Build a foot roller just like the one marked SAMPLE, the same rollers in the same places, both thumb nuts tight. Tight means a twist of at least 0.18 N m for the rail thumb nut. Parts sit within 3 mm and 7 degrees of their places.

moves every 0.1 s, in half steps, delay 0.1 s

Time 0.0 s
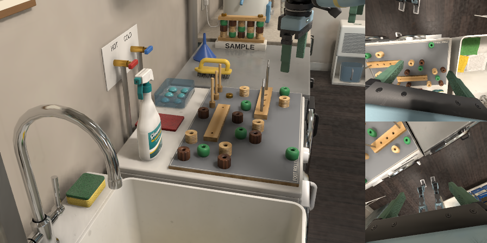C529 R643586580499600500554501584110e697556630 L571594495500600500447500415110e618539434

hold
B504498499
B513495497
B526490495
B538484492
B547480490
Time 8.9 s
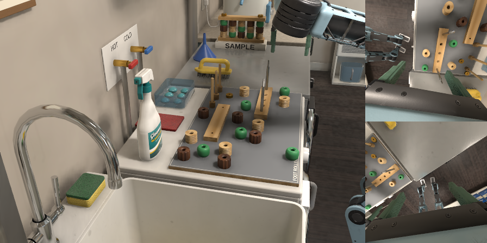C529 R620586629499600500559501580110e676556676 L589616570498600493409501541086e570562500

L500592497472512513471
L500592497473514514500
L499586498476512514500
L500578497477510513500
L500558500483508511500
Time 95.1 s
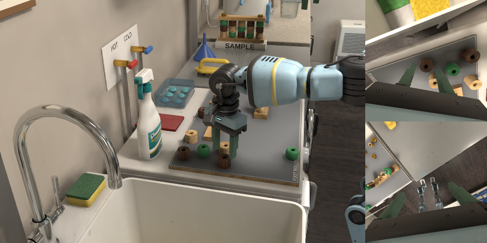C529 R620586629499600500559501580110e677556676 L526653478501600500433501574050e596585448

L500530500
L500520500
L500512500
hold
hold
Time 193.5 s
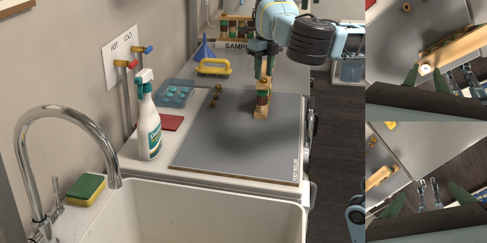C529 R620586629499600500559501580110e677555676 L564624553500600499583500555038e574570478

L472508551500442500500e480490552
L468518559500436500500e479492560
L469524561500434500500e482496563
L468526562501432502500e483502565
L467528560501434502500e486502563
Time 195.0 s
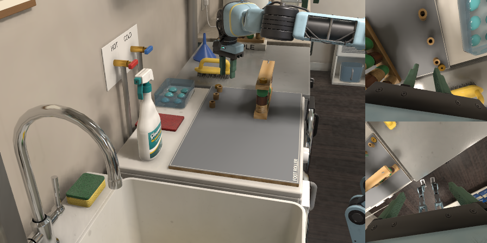C529 R620586629499600500559500580110e677555676 L538645602500600499423501564038e570577535

L470526552500444500500e529530580
L480522539501458502500
L488510523501476502500
L496504508501490502500
hold
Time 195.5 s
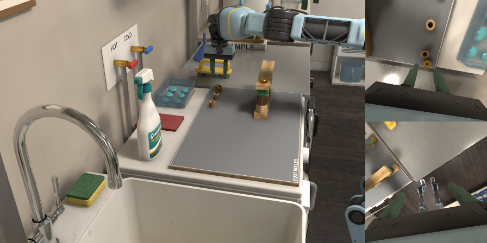C529 R620586629499600500559501580110e677555676 L533650613500600499404501529038e575583549

L499500498
hold
L498512501
L498532501
L499544498
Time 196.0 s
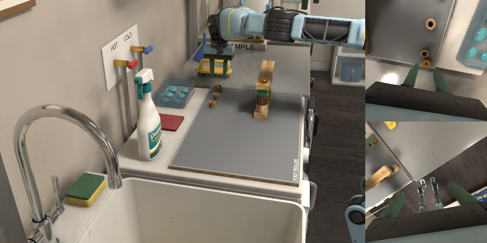C529 R620586629499600500559501580110e677555676 L533652613500600500404500529038e575585550

L499540498
L500530500
L500518500
L500510500
hold
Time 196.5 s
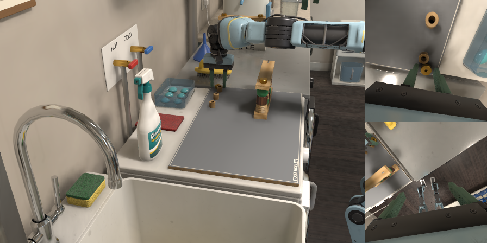C529 R620586629499600500559501580110e677555676 L533661612500600499404500529038e576589551

hold
L500498500500500500482
hold
L500500500
hold
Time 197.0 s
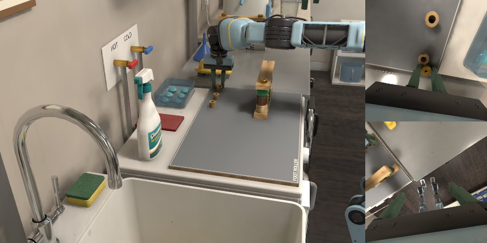C529 R620586629499600500559501580110e677555676 L533661612500600500404500529025e576589551

hold
L500500500500500500494
hold
hold
L500484500
L502466499499498498500
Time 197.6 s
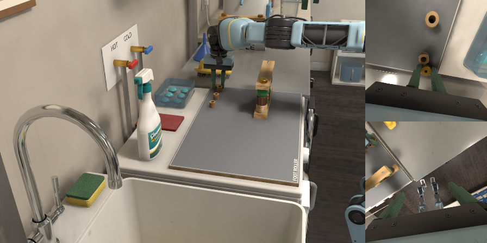C529 R620586629499600500559501580110e677555676 L533660612500600499404500529024e576589550

L507460497499486498500
L515468493500472500500
L527466489500448500500e484460461
L537464483500426500500e483452457
L545460482500416500500e486452454
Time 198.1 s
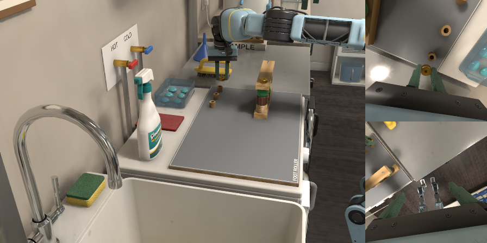C529 R620586629499600500559501580110e677555676 L537651611500600499400500499024e573582545

L546460481499412498500e490456459
L546460481500410497500e494452464
L548458479500408497500e498448466
L549456481500408500500e502448468
L550458480500406500500e503452469
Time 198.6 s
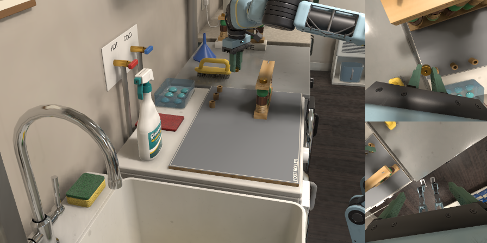C529 R620586629499600500559501580110e677555676 L551638604499600499441499419024e571565532

L550456480500402497500e506450472
L548458479500402497500e510452474
L547458482500406500500e512452477
L548466479499408498500e514456479
L545466479499412498500
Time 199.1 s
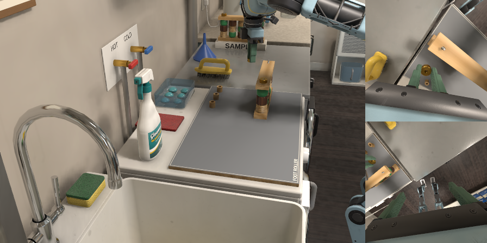C529 R620587629499600500559501580110e677555676 L563629599500600499520499402024e573554526

L539472484500422500500
L536492487500430500500
L525496490500448500500
L518498493500464500500
L510498497500482500500
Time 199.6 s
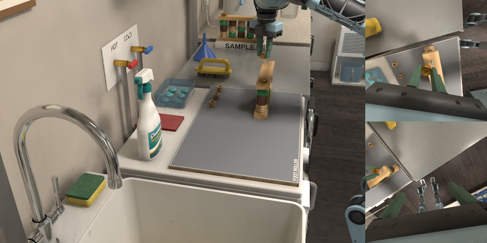C529 R620586629499600500559501580110e677555676 L573624595499600499576500435024e576545522

hold
hold
L500500500500498500500
L504502502500490500500
L510504502502480499500
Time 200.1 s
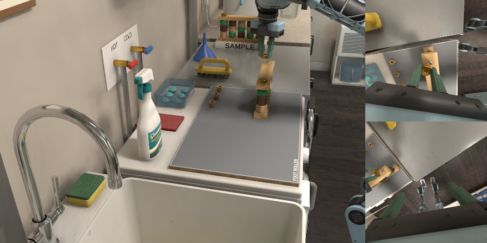C529 R620586629499600500559501580110e677555676 L574624595499600499580500440024e576545522

L513506503500472500500
L514506501500470500500
L513508503500476500500
L508510501500482500500
L503512500
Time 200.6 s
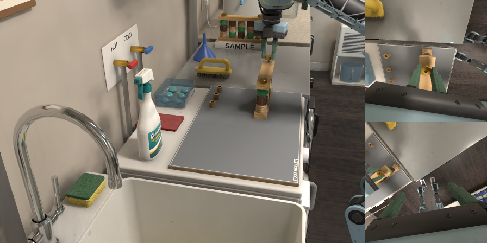C529 R620586629499600500559501580110e677555676 L577626596499600499592500460024e577544523

L501512502
L501512502
L500510500
L500506500
L500504500
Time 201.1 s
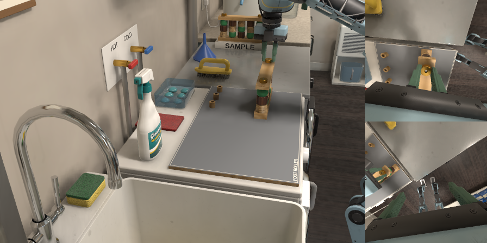C529 R620586629499600500559501580110e677555676 L577628596499600499592500461024e577545524

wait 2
L500504500500548500500
L500504500500598500500e487524490
L500504500500614500500
L500504500500616500500e488524494
L498504501500616500500
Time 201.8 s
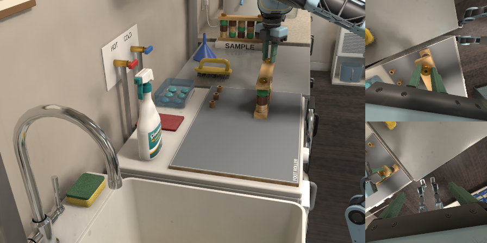C529 R620586629499600500559501580110e677555676 L577628596500600499546500411024e574550522

L498504501500618500500e491520495
L498504501500616500500
L498504501500618500500
L498504501500618500500e492522496
L498504501500618500500
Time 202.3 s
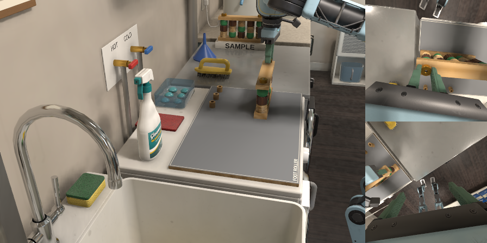C529 R620586629499600500559501580110e677555676 L577629596500600499441499419024e571556521

L500504503500616500500e496514501
L500504503500618500500
L500502503500618500500
L500502503500618500500e494516499
L500502503500618500500
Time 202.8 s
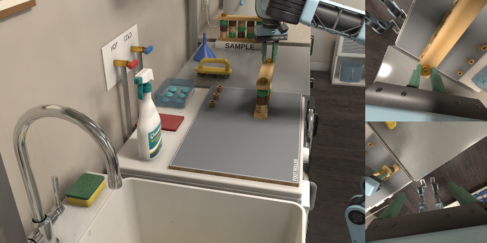C529 R620586629499600500559501580110e677555676 L577629595500600499401500517024e570561520

L500502503500616500500e496512498
L500502503500616500500
L501502502500616500500e496516498
L501502502500618500500e497512500
L501502502500618500500
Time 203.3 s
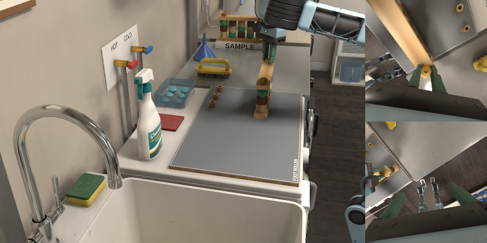C529 R620586629499600500559501580110e677555676 L577629596499600499471501596024e569564520

L501502502500616500500e497512500
L501502502500616500500
L501502502500614500500e497510497
L500502500500616500500
L500502500500616500500e497512497
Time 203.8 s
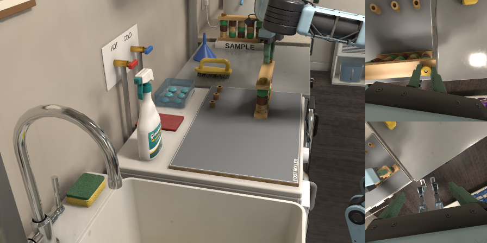C529 R620586629499600500559501580110e677555676 L577629596499600500572501569024e568568519

L500502500500608500500
L500502500500568500500
L499502498500524500500
hold
hold
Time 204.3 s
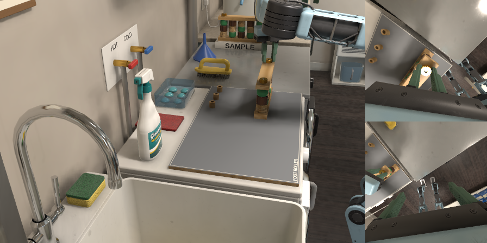C529 R620586629499600500559501580110e677555676 L577629596500600500599500512024e568569519

L499502498500450500514e502490499
L499502498500402500509
L500502500500386500500e503488503
L500500500500384500500
L500498500500386500500e503486500
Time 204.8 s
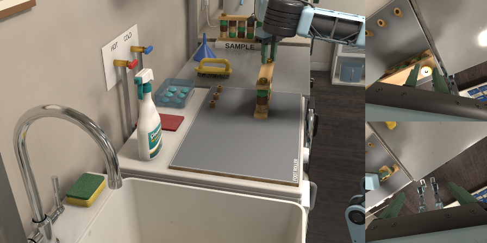C529 R620586629499600500559501580110e677555676 L577629596499600500569501573033e568567519

L500498500500386500500
L501500502500386500500e503490503
L500500500500386500500e504486505
L500500500500384500500
L500500500500384500500e504486505
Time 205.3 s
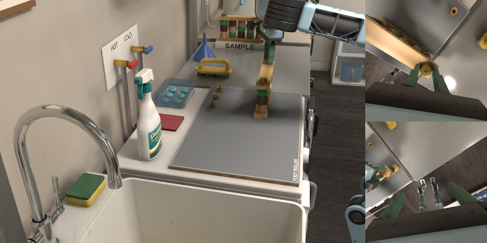C529 R620586629499600500559501580110e677555676 L577629596499600499466500594033e569564520

L500500500502386499500
L500500500502386499500e503488503
L500502500499386498500
L501500502500386500500e507482502
L500500500500388500500
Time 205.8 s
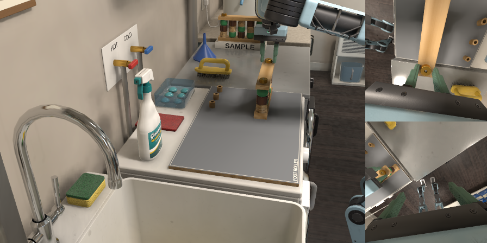C529 R620586629499600500559501580110e677555676 L577629596500600499401500513033e570560521

L500498500500386500500e506482501
L500500500500386500500
L502500499500386500500e506484501
L500502500502384499500e507482502
L500498500502386499500
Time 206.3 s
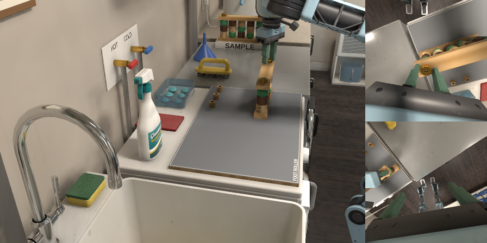C529 R620586629499600500559501580110e677555676 L577629596500600499443499418033e572555521

L500498500500386500500e508480504
L500502500500386500500
L501500502500386500500e511476507
L500500500500402500486
L500500500500484500500
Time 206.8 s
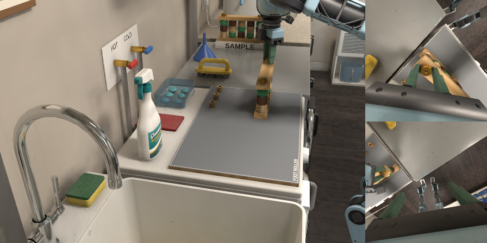C529 R620586629499600500559501580110e677555676 L577629596499600499545499411032e574550523

L500502500500572500500e493514495
L498502501500610500500
L498502501500618500493e491522495
L498502501500620500504
L498502501500618500500e492520496
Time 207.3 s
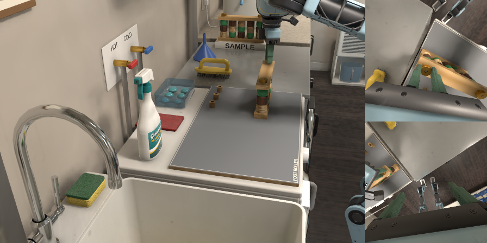C529 R620586629499600500559501580110e677555676 L577629596500600499476499403024e572555521

L498502501500620500500
L498502501500618500500e495514497
L498502501500620500500
L498502501500620500500
L498502501500618500500e495516497
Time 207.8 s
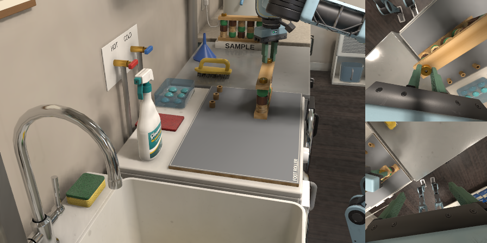C529 R620586629499600500559501580110e677555676 L577629596500600499402499480024e570560520

L498502501500618500500
L501502502500618500500e496514498
L501502502500616500500
L500502500500618500500e496512495
L500502500500618500500
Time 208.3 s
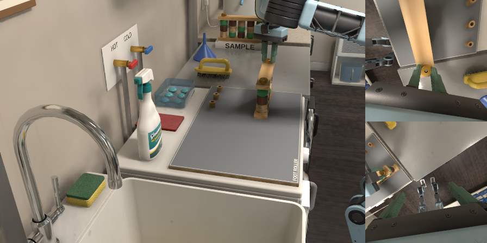C529 R620586629499600500559501580110e677555676 L577629596499600499440500580024e569563520

L500502500500616500500e497512500
L500502500500618500500
L500502500500616500500e497512500
L500502500500618500500
L500502500500618500500e498508501
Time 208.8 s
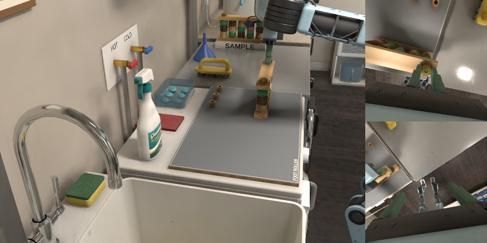C529 R620586629499600500559501580110e677556676 L577629596500600499545501589024e568567520

L500502500500618500500
L500502500500616500500
L500502500500608500500e497512497
L500502500500570500500
L500502500500524500500
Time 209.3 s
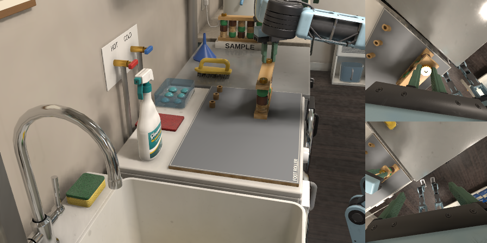C529 R620586629499600500559501580110e677555676 L577629596500600499600500506024e568569519

hold
hold
L500502500500452500515
L500502500500404500509e502490499
L500502500500386500500
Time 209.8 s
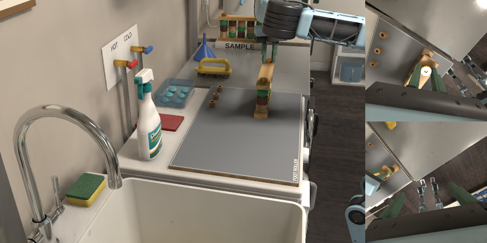C529 R620586629499600500559501580110e677555676 L577629596500600499597500524031e568569519

L500498500500382500500e503486500
L500500500500384500500
L498498501500384500500e503486500
L500502500500382500500
L500498500500382500500e503486500
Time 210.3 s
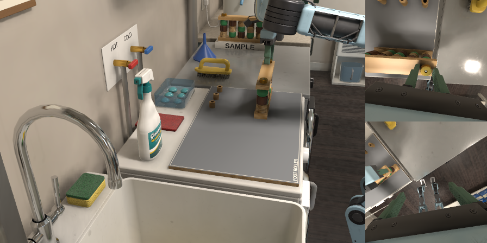C529 R620586629499600500559501580110e677555676 L577629596500600499520501598033e568566520

L500498500500384500500
L500500500500384500500e504484502
L500500500500382500500
L500500500500384500500
L502502499500382500500e501490504
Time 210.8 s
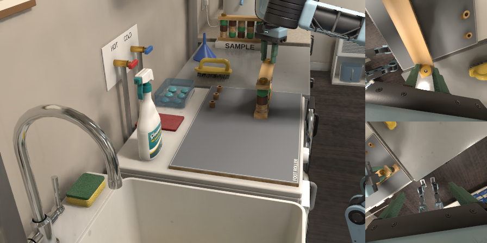C529 R620586629499600500559501580110e677555676 L577629596499600499428500570033e569562520

L500500500500384500500e504484505
Re500500500 L500500500502384499500e505482503
L500500500502384499500
L500500500500382500500e507482505
L500500500500382500500
